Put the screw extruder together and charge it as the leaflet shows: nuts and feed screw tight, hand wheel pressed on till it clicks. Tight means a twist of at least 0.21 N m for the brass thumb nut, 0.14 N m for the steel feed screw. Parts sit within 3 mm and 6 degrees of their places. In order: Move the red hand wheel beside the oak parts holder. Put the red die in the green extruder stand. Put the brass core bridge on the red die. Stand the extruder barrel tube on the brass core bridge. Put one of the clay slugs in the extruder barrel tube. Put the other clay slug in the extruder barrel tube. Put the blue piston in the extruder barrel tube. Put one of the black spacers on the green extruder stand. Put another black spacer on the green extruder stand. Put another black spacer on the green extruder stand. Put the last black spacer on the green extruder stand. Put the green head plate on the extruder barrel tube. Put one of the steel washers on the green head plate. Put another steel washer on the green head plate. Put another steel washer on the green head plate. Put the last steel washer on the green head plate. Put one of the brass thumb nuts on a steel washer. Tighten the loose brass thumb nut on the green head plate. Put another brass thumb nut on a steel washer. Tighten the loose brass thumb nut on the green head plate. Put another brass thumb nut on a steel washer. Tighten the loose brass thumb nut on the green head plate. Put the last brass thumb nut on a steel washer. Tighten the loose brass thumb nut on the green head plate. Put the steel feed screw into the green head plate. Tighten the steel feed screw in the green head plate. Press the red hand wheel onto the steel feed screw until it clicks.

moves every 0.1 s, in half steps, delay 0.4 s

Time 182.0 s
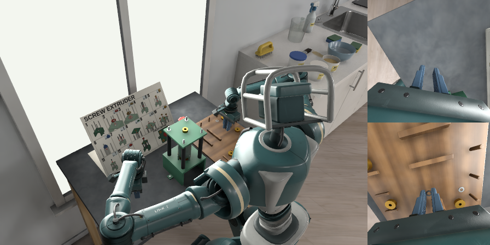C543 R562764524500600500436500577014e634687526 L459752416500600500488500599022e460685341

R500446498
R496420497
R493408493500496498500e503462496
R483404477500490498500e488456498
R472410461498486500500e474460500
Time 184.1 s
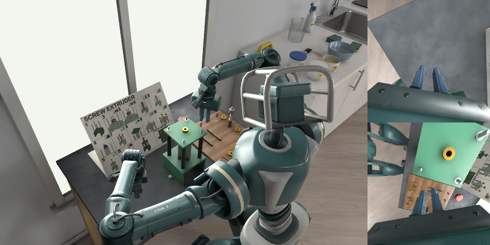C543 R524705473501600500405501530014e585655512 L459752416500600500488500599022e460685341

R452502434500488502500e446500447
R463532452500490502500e461514467
R479546476e477520490
R495544493e491518505
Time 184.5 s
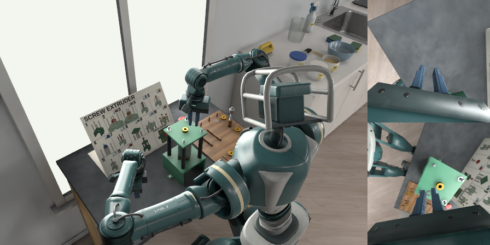C543 R513697458501600500401501517014e573651502 L459752416500600500488500599022e460685341

R502528500
hold
R500500500
hold
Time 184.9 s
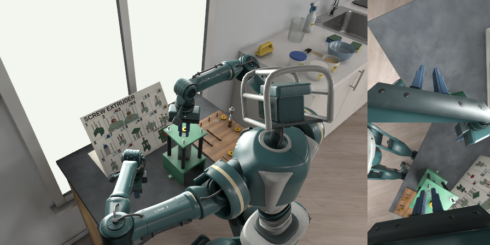C543 R505701447501600500400501509014e564653493 L459752416500600500488500599022e460685341

hold
R500504500
R502508500
R500510500
R500510500
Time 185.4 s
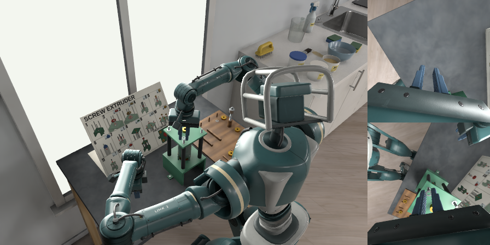C543 R505705447500600500400500510014e563654494 L459752416500600500488500599022e460685341

R500510498
R500508500
hold
hold
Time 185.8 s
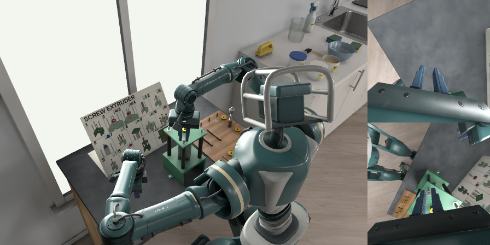C543 R505707447500600499400500510014e563655495 L459752416500600500488500599022e460685341

hold
R500508500
R500516500
R500520500
R500516500
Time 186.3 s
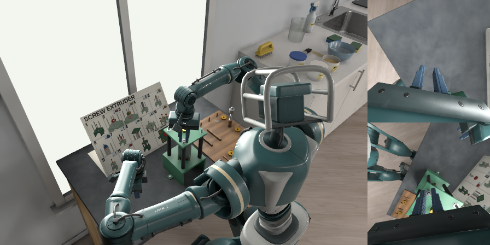C543 R505708447500600499400500510014e563656495 L459752416500600500488500599022e460685341

R500508500
hold
hold
R500500500500500500515
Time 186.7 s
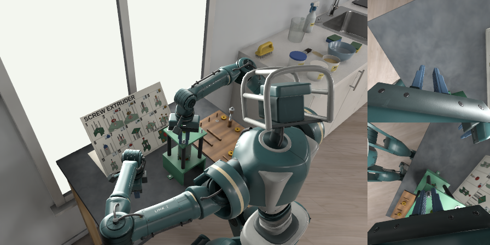C543 R505711447500600500400500510014e562657495 L459752416500600500488500599022e460685341

R500500500500500500510
hold
hold
R500486500
R500460500
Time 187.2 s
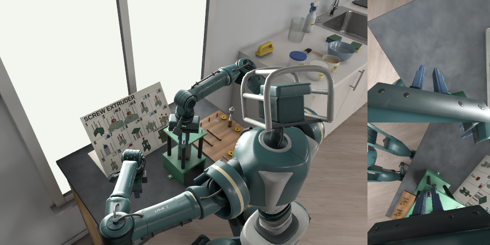C543 R505712447500600500400500510018e562658496 L459752416500600500488500599022e460685341

R503438509e513470492
R511424522500504500500e522466499
R523442546500510500500e535476520
R535486574500516500500e551496549
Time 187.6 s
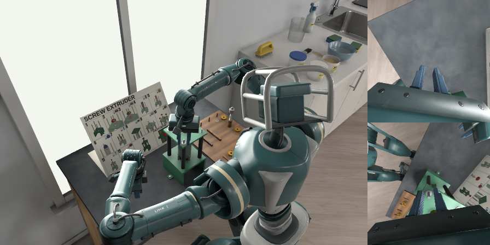C543 R505711447500600500400500510024e562657495 L459752416500600500488500599022e460685341

R542520592500522500500e561512564
R546536594498524500500e565518565
R544542592500526498500
R542542592500530498500
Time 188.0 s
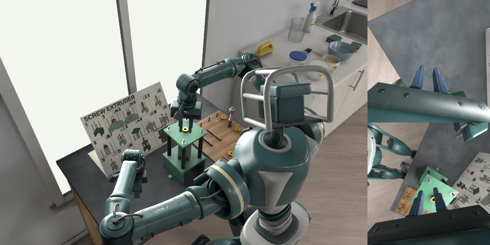C543 R508697455500600500401500515024e571651500 L459752416500600500488500599022e460685341

R543544590500532500500
R544544590500532500500e569524539
R544544590500534498500e568522533
R543542590502534498500e564524528
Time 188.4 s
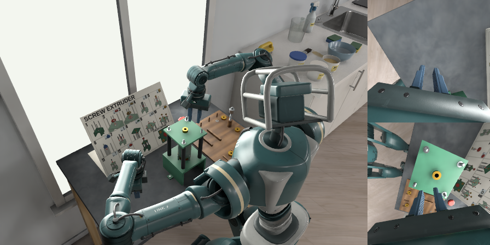C543 R518704475500600499406500533024e585656513 L459752416500600500488500599022e460684341

R542544592502534500500e563526524
R544544592500536500500
R544542590500536500500
R543542590502534500500
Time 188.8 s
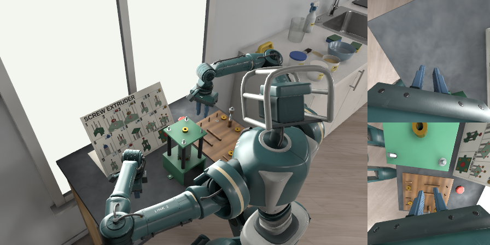C543 R526713492500600499415501553024e596661519 L459752416500600500488500599022e460685341

R543546590502532500500
R543548590500532500500e543524507
R541554585500530498500e538520504
R538560581502528500500
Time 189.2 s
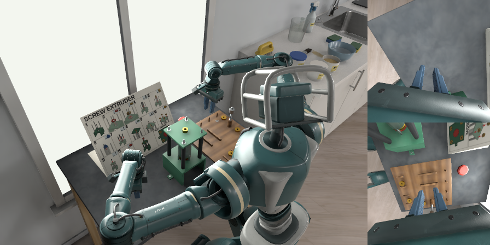C543 R537724515500600499435501576024e613669525 L459752416500600500488500599022e460685341

R533572570500524500500
R527584557500522500500
R518592537502518500500
R509596518502512500500e491534505
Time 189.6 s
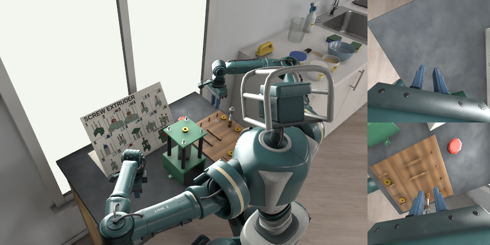C543 R546735533500600499454501589024e621675526 L459752416500600500488500599022e460685341

R503582505
R500564502
R500538500
R500516500500500500500
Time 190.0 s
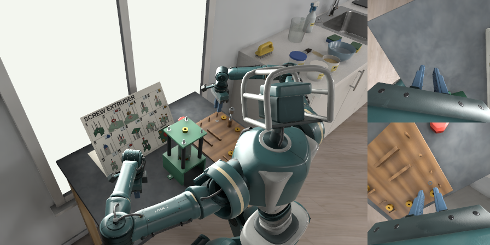C543 R551751544500600499468501595024e623682527 L459752416500600500488500599022e460685341

hold
hold
hold
hold
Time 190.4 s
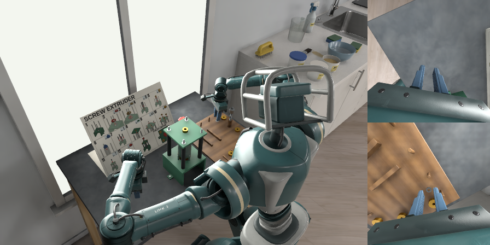C543 R552766545500600500470500595024e621687528 L459752416500600500488500599022e460685341

R500510500
R500520500
R500524500
R500520500
hold
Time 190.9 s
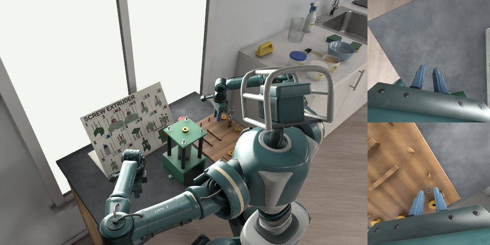C543 R552766545500600500470500595024e621687528 L459752416500600500488500599022e460685341

R500502500
R500502500502500500497
hold
R500502502500500500497
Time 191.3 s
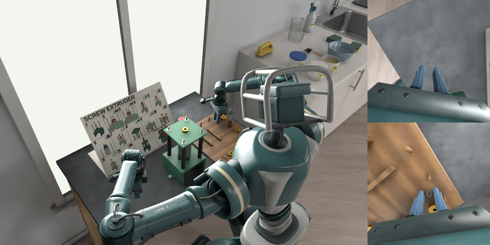C543 R552770544500600500470500595024e620689528 L459752416500600500488500599022e460685341

hold
R500502502500500500497
hold
R500502502502500500497
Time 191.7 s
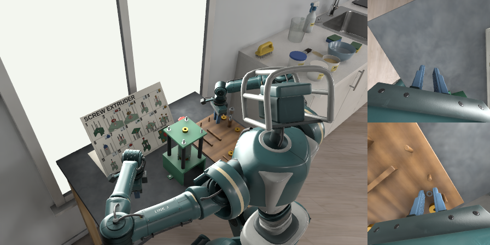C543 R552770544500600500470500595020e620689528 L459752416500600500488500599022e460685341

hold
R500502502500502500497
hold
R500502502502500500500
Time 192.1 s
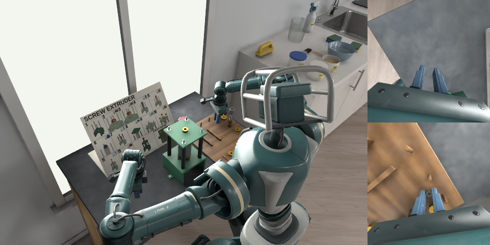C543 R552770544500600500469500595015e620689528 L459752416500600500488500599022e460685341

hold
hold
R500490502500500500493
R500478502500500500493
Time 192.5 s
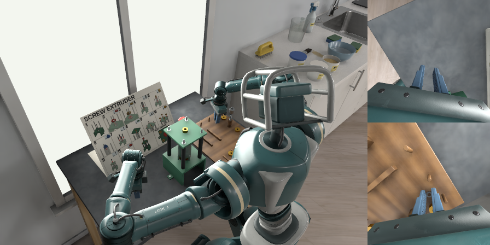C543 R552770544500600500470500595015e620689528 L459752416500600500488500599022e460685341

R500470500500500500493
R500472498
R500484498
hold
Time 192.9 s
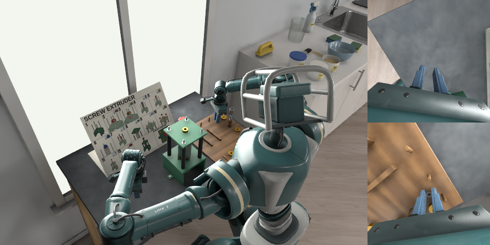C543 R552769545500600500470500595014e620689528 L459752416500600500488500599022e460685341

hold
R497478495500496500500e498486500
R494454485500490500500e502472498
R486442461500474500500
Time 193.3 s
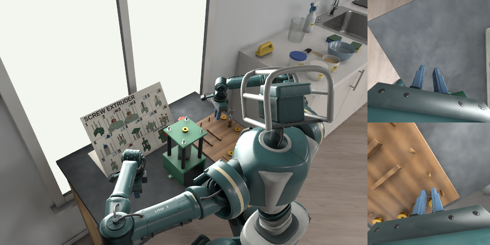C543 R552764544500600500470500595014e621687527 L459752416500600500488500599022e460685341

R481440438500458500500
R475438425500446500500
R474440423500438500500
R474444423498432498500
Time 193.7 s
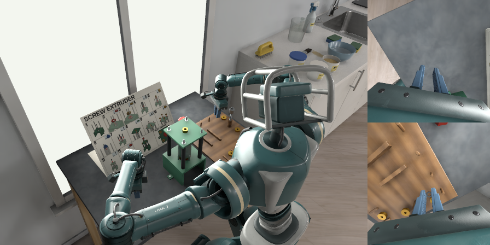C543 R550756540500600500460500592014e622683527 L459752416500600500488500599022e460685341

R475446427498430498500e474472496
R477448430500430500500e475468494
R478450432500432500500
R478454434498432500500
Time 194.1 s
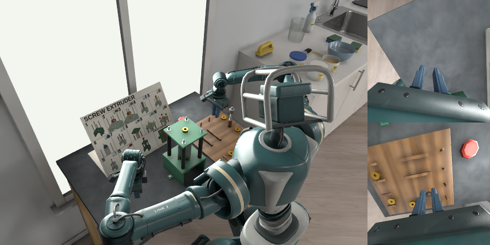C543 R545743524500600500424500565014e619677527 L459752416500600500488500599022e460685341

R478454436498430500500
R478454434500430500500
R478452434500430500500e459472488
R476452433500430498500
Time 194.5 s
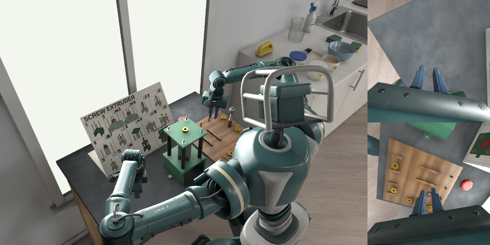C543 R541733511500600500403500524014e615673526 L459752416500600500488500599022e460685341

R476450431500430500500
R477450428498430500500
R475448425498432500500
R474446423500434500500e444470471
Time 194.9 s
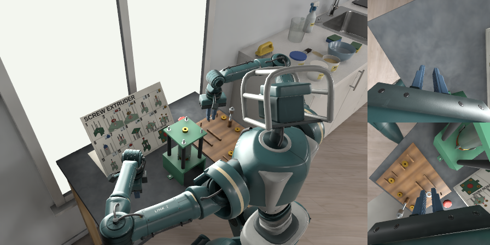C543 R536723496500600500404500471014e607668524 L459752416500600500488500599022e460685341

R474446421500438500500
R476452423500448500500
R476464431500460500500
R483490453498476500500
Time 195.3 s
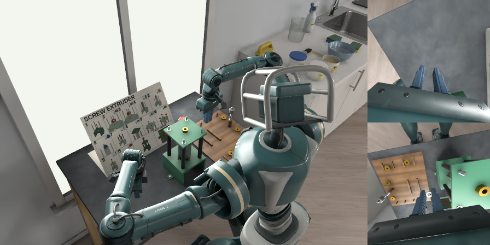C543 R530711480500600500432500427014e596664520 L459752416500600500488500599022e460685341

R492514474498488500500
R497518491
hold
R500500500500500500500
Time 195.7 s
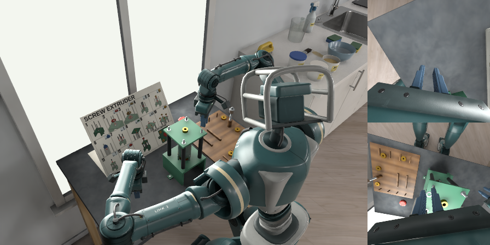C543 R525702465500600500463500407014e583658513 L459752416500600500488500599022e460685341

hold
R500500500
R500506500
R500510500
R502510500e502498500
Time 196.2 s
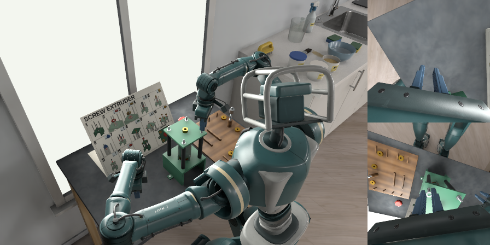C543 R525705463501600499466499406014e581659512 L459752416500600500488500599022e460685341

R502510500
R502510500
R500508500
hold
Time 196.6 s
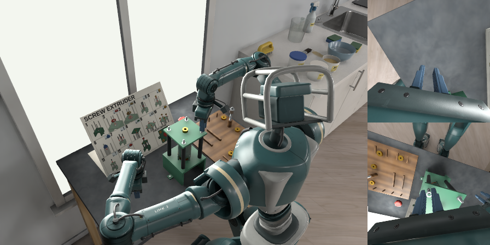C543 R525706463501600499466499406014e581659512 L459752416500600500488500599022e460685341

hold
hold
R500510500
R500518500
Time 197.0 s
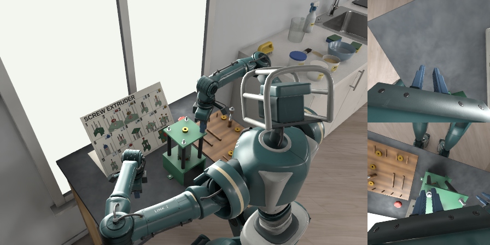C543 R525708463501600499466500406014e581660512 L459752416500600500488500599022e460685341

R500518500
R500514500
R500510500
hold
hold
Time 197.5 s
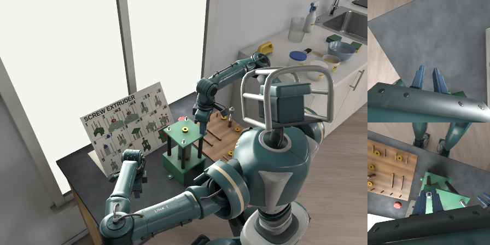C543 R525711463501600499466499406014e580661513 L459752416500600500488500599022e460685341

R500502502500500500514
R500502502500500500510
hold
hold
R500488500
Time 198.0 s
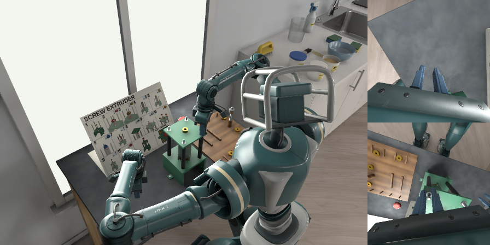C543 R525712463501600499466500406014e580662513 L459752416500600500488500599022e460685341

R500466500
R516460499500510500518
R545476495500526500500e536474506
R568504495500544500500e550478514
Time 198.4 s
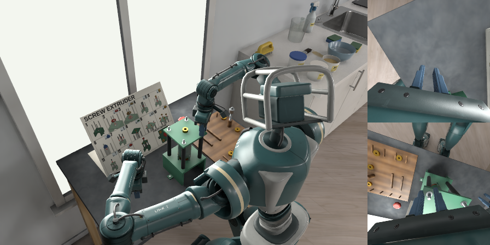C543 R525712463501600499466500406024e580662513 L459752416500600500488500599022e460685341

R576534494500560500500e554490519
R573550497500568500500e553496521
R568550505500570500500e554498519
R561548514498572500500e554502517
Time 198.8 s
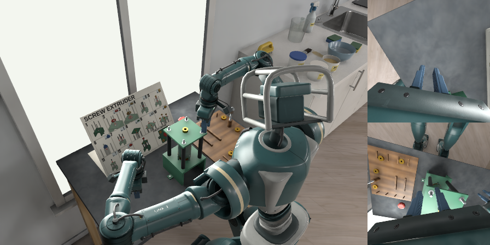C543 R531706462500600500453500412040e587657514 L459752416500600500488500599022e460685341

R553546523498572500500e556506517
R548546532500572500500e556510515
R540544541500572500500e560514516
R535544546500572500500
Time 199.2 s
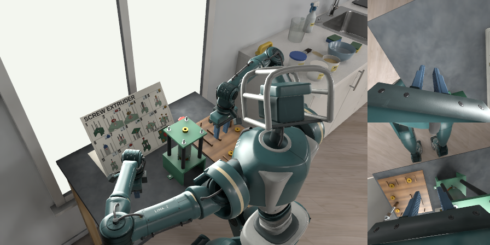C543 R545714462500600500420500440042e596656517 L459752416500600500488500599022e460685341

R530544551500572500500
R528550551500572498500
R527560549500572498500
R522574540500570500500e533534509
